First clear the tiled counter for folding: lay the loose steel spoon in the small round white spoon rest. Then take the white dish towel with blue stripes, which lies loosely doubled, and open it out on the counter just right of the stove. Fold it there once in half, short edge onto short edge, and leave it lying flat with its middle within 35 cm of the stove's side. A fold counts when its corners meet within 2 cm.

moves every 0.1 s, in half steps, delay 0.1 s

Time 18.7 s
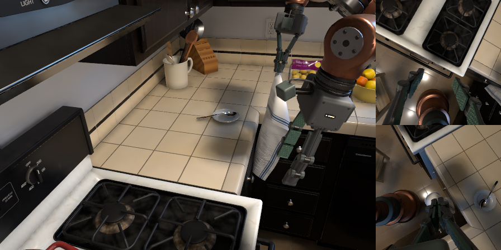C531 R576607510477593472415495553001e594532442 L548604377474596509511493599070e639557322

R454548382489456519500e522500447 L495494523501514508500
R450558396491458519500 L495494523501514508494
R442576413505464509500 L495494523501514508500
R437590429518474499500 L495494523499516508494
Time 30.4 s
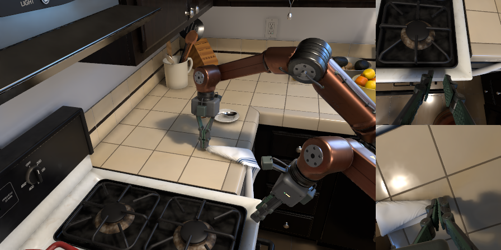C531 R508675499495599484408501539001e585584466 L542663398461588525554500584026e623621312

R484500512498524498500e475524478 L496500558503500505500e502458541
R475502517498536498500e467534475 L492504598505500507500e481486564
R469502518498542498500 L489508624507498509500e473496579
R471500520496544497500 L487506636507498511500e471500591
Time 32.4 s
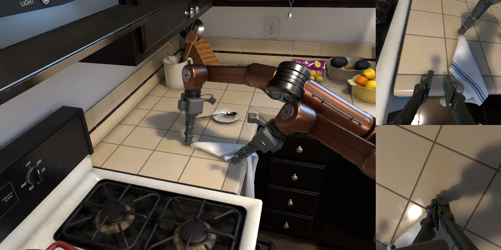C531 R493676509488598486462508592001e572600465 L536666463445577534553500585026e618616363

hold
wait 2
R527490492502488502500 L505498477502514500500
R557482482504476503500 L511498451502528502500
R589472470505462505500 L514496427502538502500
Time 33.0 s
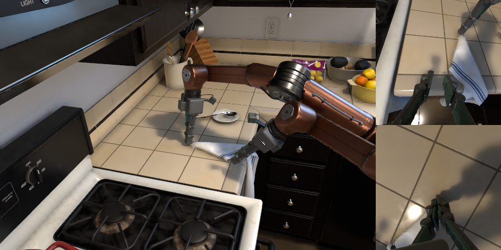C531 R493676508488598486460508591001e573599464 L536666463446577535554500584026e617616362

R606464463505454507500 L519494420502542502500
R616462462505450507500 L519494422502544500500e498524389
R618466466505448507500e583424445 L519496424502546500500e501528395
R618466464507446505500e569446423 L519498422502546500500
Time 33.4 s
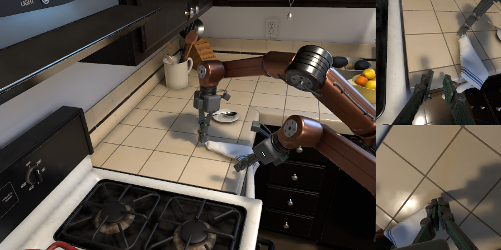C531 R509671503487598486439504579001e584584457 L539665450454576547572500570026e616620343

R618460462507446505500e554464403 L517496420502544502500
R616454464507446505500e545480393 L519496424502544502500
R612448465507446507500e541492393 L516496432502540500500
R607440469509444509500e541502395 L513498453502528500500
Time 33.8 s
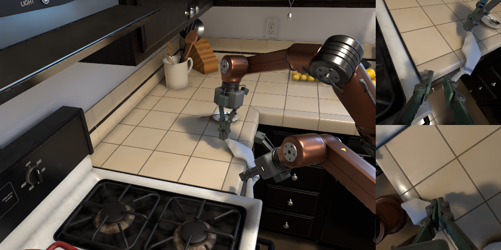C531 R529665497487598486418498557001e595576443 L542665437467574558587500549026e616626327

R603432468511442510500e541508399 L508498475
R599424472510440512500e537512406
R597420473510440512500e532516414
R593418473510440512500e527520423
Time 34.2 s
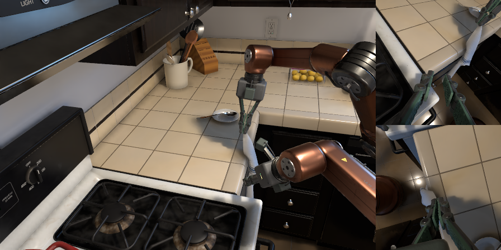C531 R547654492485598487404489527001e603576425 L543665431475574563593500537026e617630322

R591418472511440510500e526520433
R583424473511446510500e531512450
R570436480509454507500e525508463
R546458486505470505500e515506478
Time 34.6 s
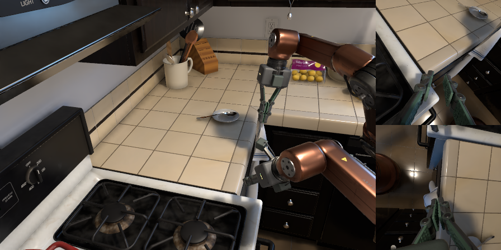C531 R562641488482598488402481493001e609579413 L543665431475574562593500538026e617630322

hold
R507494497500494498500
hold
hold
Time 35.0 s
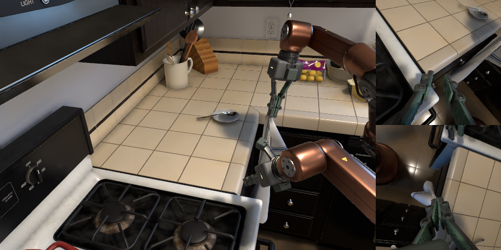C531 R568636486481597488405478480001e611579410 L543665431475574562593500538026e617630322

hold
hold
hold
hold
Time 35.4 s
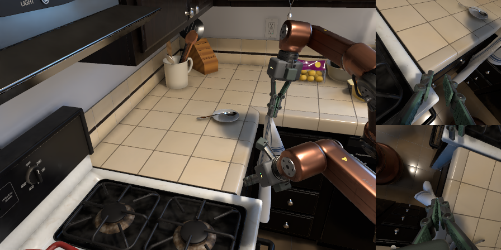C531 R568636486481597488404479479001e611580410 L543664431475574562593500538026e617630322

hold
hold
hold
hold
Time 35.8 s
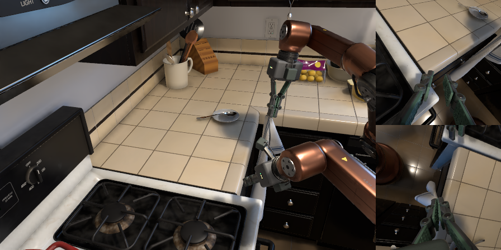C531 R568636486481597488404479479001e611580410 L543664431475574562593500538026e617630322

hold
hold
hold
hold
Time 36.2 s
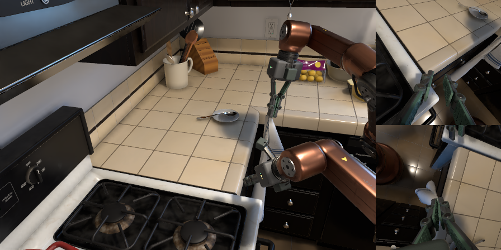C531 R568636486481597488404479479001e611580410 L543665431475574562593500538026e617630322

hold
hold
hold
hold
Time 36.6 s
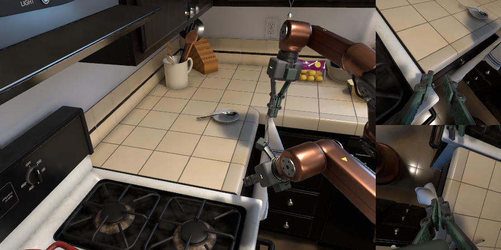C531 R568636486481597488404479479001e611580410 L543665431475574562593500538026e617630322

hold
hold
hold
hold
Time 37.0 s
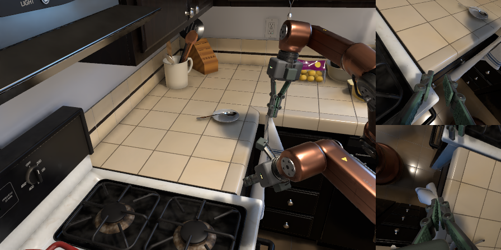C531 R568636486481597488404479479001e611580410 L543665431475574562593500538026e617630322

hold
hold
hold
hold
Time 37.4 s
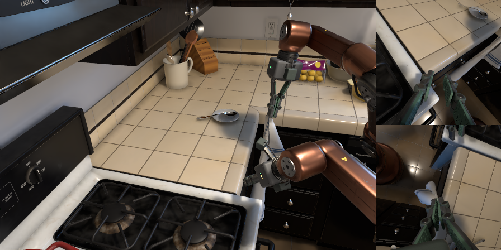C531 R568636486481597488404479479001e611580410 L543665431475574562593500538026e617630322

hold
hold
hold
hold
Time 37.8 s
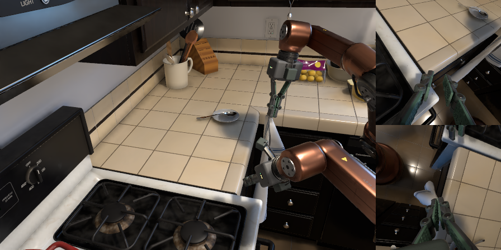C531 R568636486481597488404479479001e611580410 L543665431475574562593500538026e617630322

hold
hold
hold
hold
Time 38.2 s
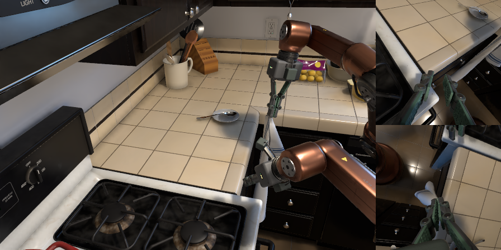C531 R568636486481597488404479479001e611580410 L543665431475574562593500538026e617630322

hold
hold
hold
hold
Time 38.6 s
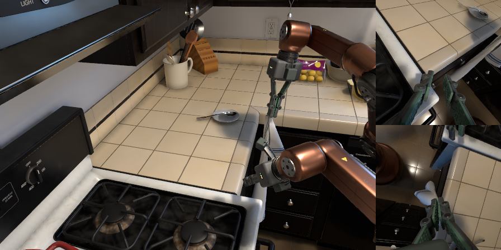C531 R568636486481597488404479479001e611580410 L543665431475574562593500538026e617630322

hold
hold
hold
hold
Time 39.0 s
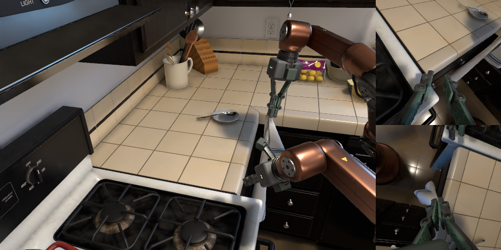C531 R568636486481597488404479479001e611580410 L543665431475574562593500538026e617630322

hold
hold
hold
hold
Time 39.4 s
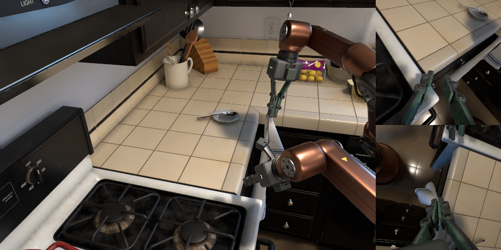C531 R568636486481597488404479479001e611580410 L543665431475574562593500538026e617630322

R480492501485522504500
R458484500471544508500
R439480502460562511500 L500500500
R433480503454568512500e454504542
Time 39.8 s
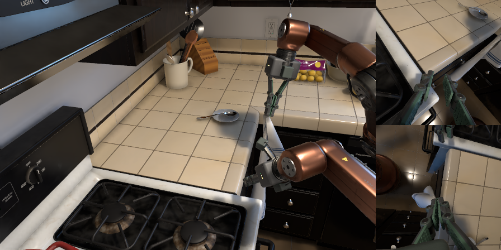C531 R564634486477595481403476496001e608580413 L543664431475574562593500538026e617630322

R433480503454572514500e459506535
R433480503454572514500e464510527
R433484503454572514500e483502520
R429486504454572514500e496496514
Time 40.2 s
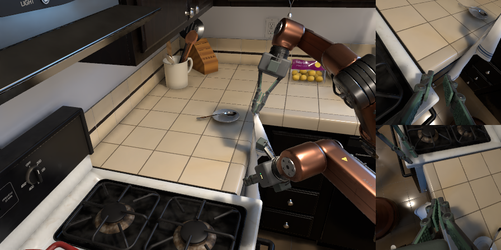C531 R553631486460587470413474542001e601581419 L543664431475574562593500538026e617629322

R419488505456568510500e491502509
R408488507463560505500e473518504
R392496509468552498500e453534505
R380502509473546494500e446540511
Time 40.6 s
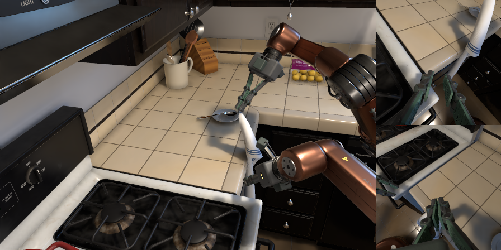C531 R538629487445577468437486576001e598582421 L543664431475574562593500538026e617630322

R375508511473544492500e443542516
R375510511475542492500e447540521
R373514512475542490500
R371516510477540491500
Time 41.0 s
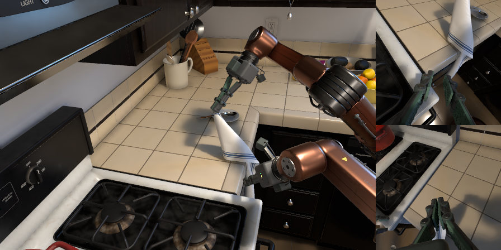C531 R517630489441576471458502591001e589588424 L543665431475574562593500538026e617630322

R371516512477540491500
R375514511477540493500
R385514510477538493500
R402512508480532495500
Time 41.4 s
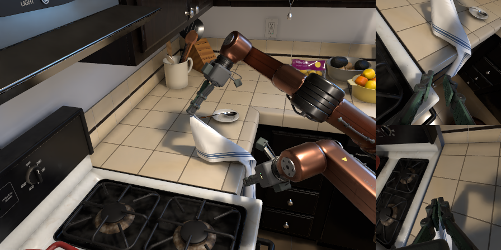C531 R496633491440576474480517597001e580595430 L543665431475574562593500538026e617630322

R434506507488522496500
R467502503
hold
hold
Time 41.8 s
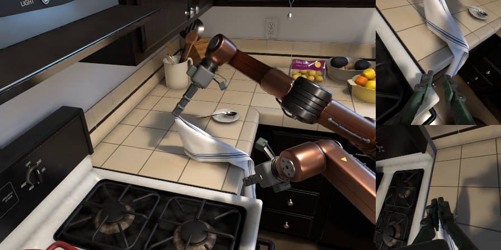C531 R485635492439576476492524597001e575599435 L543665431475574562593500538026e617630322

hold
R500500498500500502500
hold
hold
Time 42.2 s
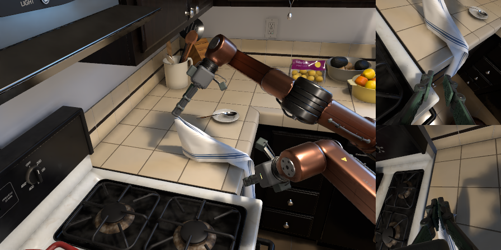C531 R485635492439575476492524597001e575599435 L543665431475574562593500538026e617630322

R502498500
hold
hold
hold
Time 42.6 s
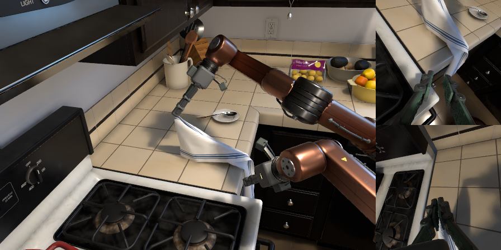C531 R485635492439575476492524597001e575599434 L543665431475574562593500538026e617630322

hold
hold
hold
hold
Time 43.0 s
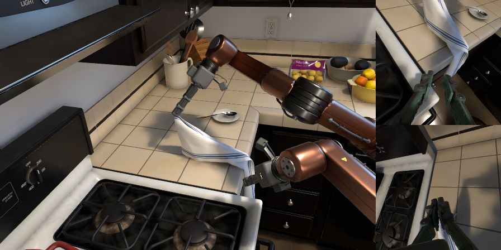C531 R485635492438575476492524597001e575599434 L543665431475574562593500538026e617630322

hold
hold
hold
hold
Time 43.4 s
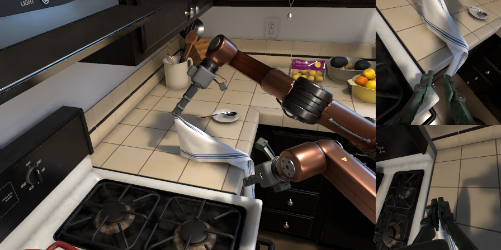C531 R485635492438575476492524597001e575599434 L543665431475574562593500538026e617630322

hold
hold
hold
hold
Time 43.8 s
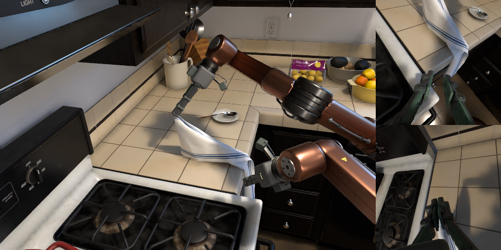C531 R485635492439575476492524597001e575599434 L543665431475574562593500538026e617630322

hold
hold
hold
R517514510498500498500
R531528523
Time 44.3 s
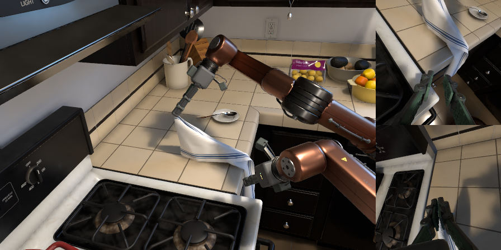C531 R485635492439575476492524597001e575599434 L543665431475574562593500538026e617630322

R549538539497500495500
R559538551497498495500
R568534562497498495500
R571532567496498497500
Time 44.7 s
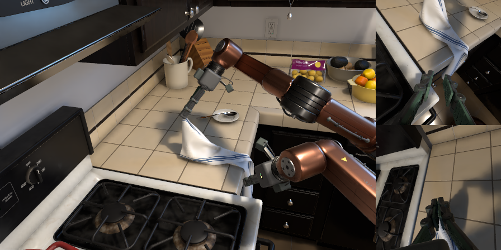C531 R492641499440576475492526596001e575599436 L543665431475574562593500538026e617630322

R573532569494498497500
R574536565494498497500
R574542561495498495500
R573548555496498497500
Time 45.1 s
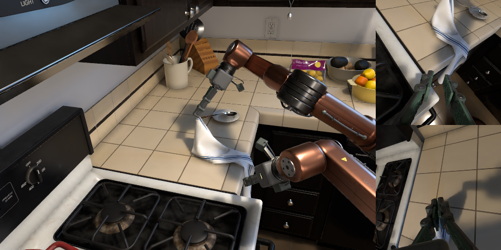C531 R505647510441576472491529595001e574597443 L543665431475574562593500538026e617630322

R572556549496498497500
R571562542496498497500
R569566538496498497500
R568568532496498499500
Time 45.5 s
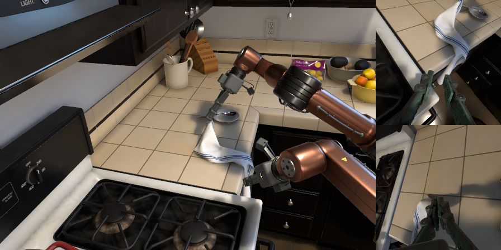C531 R517656518443576469490531595001e573598451 L543665431475574562593500538026e617630322

R565570527496498499500
R562570521
R556566516498498500500
R551560511
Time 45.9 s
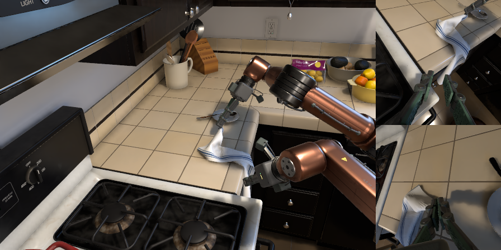C531 R527668523443575467489533594001e572599457 L543665431475574562593500538026e617630322

R535540507
R518520503
hold
hold
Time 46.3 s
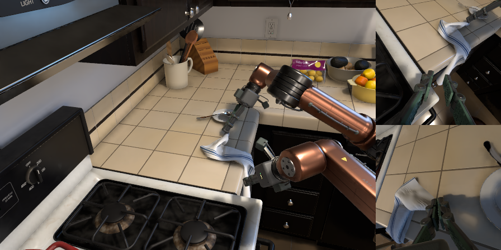C531 R533675524443575466489534594001e571601460 L543665431475574562593500538026e617630322

hold
hold
hold
hold
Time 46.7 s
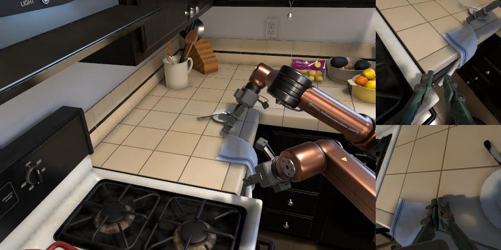C531 R533675524443575466489533594001e571601460 L543665431475574562593500538026e617630322

hold
hold
hold
hold
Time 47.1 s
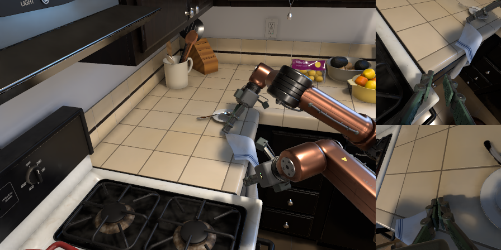C531 R533675524443575466489533594001e571601460 L543665431475574562593500538026e617630322

hold
hold
hold
hold
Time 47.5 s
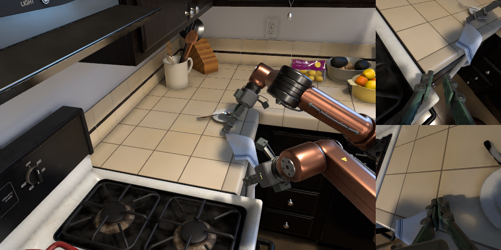C531 R533675524443575466489533594001e571601460 L543665431475574562593500538026e617630322

hold
hold
hold
hold
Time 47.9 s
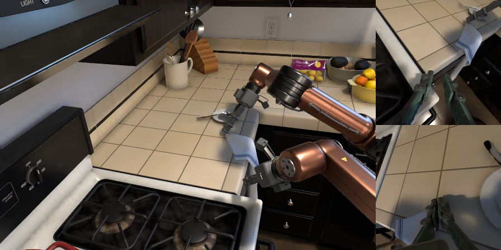C531 R533675524443575466489533594001e571601460 L543665431475574562593500538026e617630322

hold
hold
hold
hold
